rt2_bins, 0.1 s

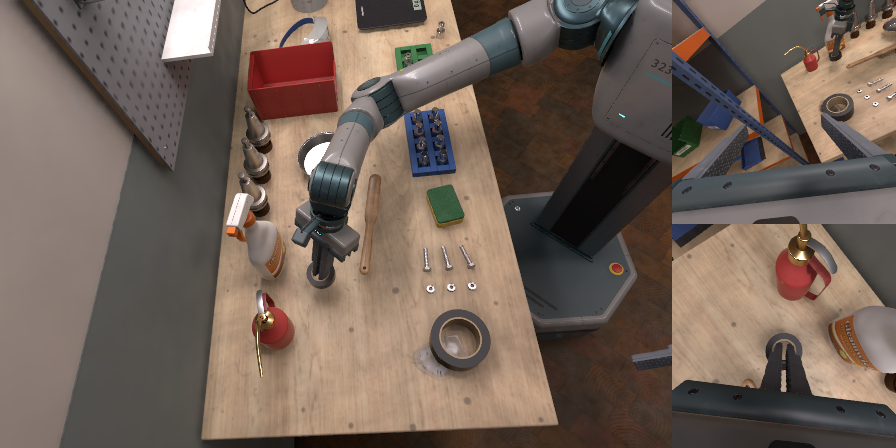R 755 -352 73, 33 0 -95, 0 -100 0, 7. L 652 193 306, 64 -57 -52, -77 -54 -35, 128. Camera 901 -25 917, -26 -40 -88, -68 73 -12

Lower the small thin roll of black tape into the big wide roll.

0 128 128 128 128 128 128 227 128 128 128 128 128 128 0
